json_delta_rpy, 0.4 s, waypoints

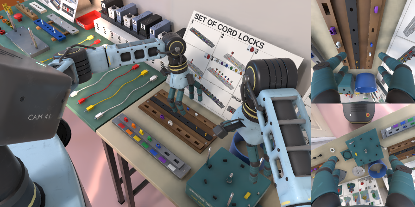R 471 56 249, 0 0 -100, 0 100 0, 112, tips 19 -66 131, 19 66 131, -19 66 131, -19 -66 131. L 513 376 75, 12 -32 -94, 93 37 0, 71, tips 19 42 131, 19 -45 131, -19 -44 131, -19 45 131. Base. Camera 158 -196 791, 26 63 -73, 92 -40 -2

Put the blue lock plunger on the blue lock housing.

{"right": {"position": {"x": -0.3, "y": -0.1, "z": 0.1}, "rotation": {"roll": 0.0, "pitch": 0.1, "yaw": 0.0}}, "left": {"position": {"x": 23.2, "y": 5.7, "z": -23.0}, "rotation": {"roll": 0.2, "pitch": -0.2, "yaw": 0.1}, "grip": 0.31, "thumb": {"thumb_x": 0.0, "thumb_y": -19.9, "thumb_z": -0.1}, "index": {"index_x": 0.0, "index_y": 18.8, "index_z": -0.1}, "middle": {"middle_x": 0.0, "middle_y": 18.8, "middle_z": -0.1}, "ring": {"ring_x": 0.0, "ring_y": -18.8, "ring_z": -0.1}}, "base": {"forward": -0.1, "left": 0.0, "turn_left": 0.0}}
